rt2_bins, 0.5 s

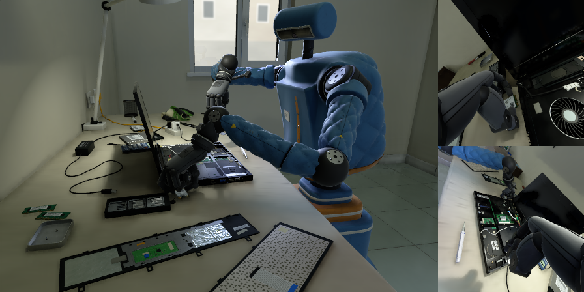R 464 -36 139, 0 0 -100, 64 77 0, 0, tips 24 44 81, 23 47 124, 6 44 75, -13 40 67. L 636 351 3, 0 -1 -100, -94 -34 1, 13, tips 17 -25 107, 26 -66 109, 6 -44 66, -13 -41 58. Camera 651 1072 350, -16 -94 -29, -99 16 0

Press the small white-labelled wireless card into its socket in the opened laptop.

0 128 128 128 128 128 128 255 128 128 128 128 128 128 128 128 128 128 128 128 113 107 161 129 128 104 255 128 126 128 128 130 128 128 128 127 128 128 128
